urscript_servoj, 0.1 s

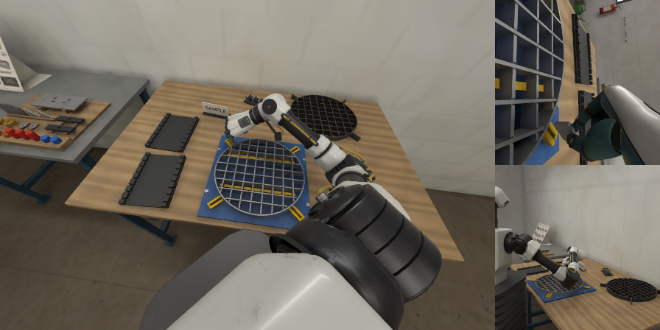R joints 12 52 110 89 -66 -87, 503 -313 64, 61 8 -79, -2 100 9, 0, tips 15 39 124, 16 55 125, 6 45 63, -10 43 56, -22 42 51. Torso joints 316. Base. Head -38 52. Camera 77 -51 556, 44 -38 -82, -62 -79 3
servoj([0.2111, 0.9148, 1.9207, 1.5610, -1.1513, -1.5148])
rq_move(255)
set_thumb([0.015, 0.039, 0.124])
set_index([0.016, 0.055, 0.125])
set_middle([0.006, 0.045, 0.063])
set_ring([-0.010, 0.043, 0.056])
set_little([-0.022, 0.042, 0.051])
set_torso([0.316])
set_base([0.000, 0.000, 0.0000])
set_head([-0.6640, 0.9079])

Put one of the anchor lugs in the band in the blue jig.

servoj([0.2040, 0.9050, 1.9149, 1.5536, -1.1468, -1.5180])
rq_move(254)
set_thumb([0.016, 0.047, 0.121])
set_index([0.017, 0.047, 0.122])
set_ring([-0.011, 0.043, 0.055])
set_little([-0.022, 0.042, 0.052])
set_base([0.000, 0.000, 0.0004])
